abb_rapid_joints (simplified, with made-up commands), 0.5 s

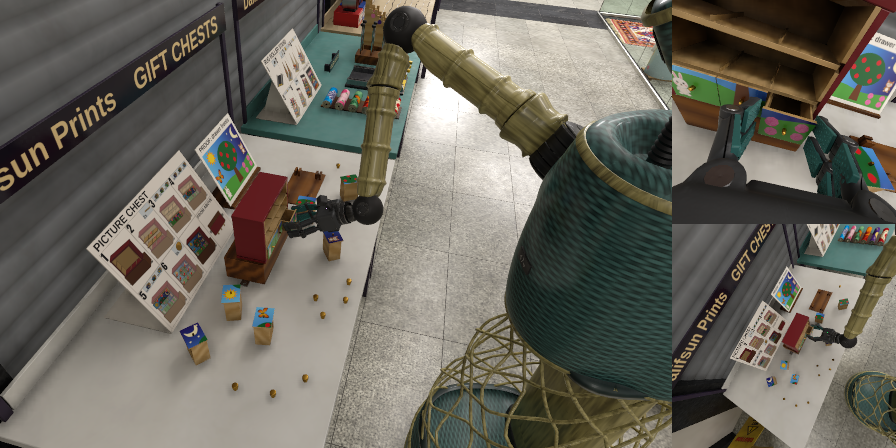R joints 117 44 16 129 -2 73 141, 702 -354 109, 88 -20 -42, -22 -97 0, 68. Torso joints 706. Base. Camera 621 647 987, -3 -75 -66, -100 0 5
MoveAbsJ [117.5,44.1,16.5,128.6,-1.9,73.1,141.3], v10, fine, tool0;
g_MoveTo 67.8;
Set_torso [706.1];
Set_base [0.0,0.0,0.0];

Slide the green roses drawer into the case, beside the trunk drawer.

MoveAbsJ [117.6,44.0,15.8,129.9,-2.4,74.4,141.8], v30, fine, tool0;
Set_torso [707.2];
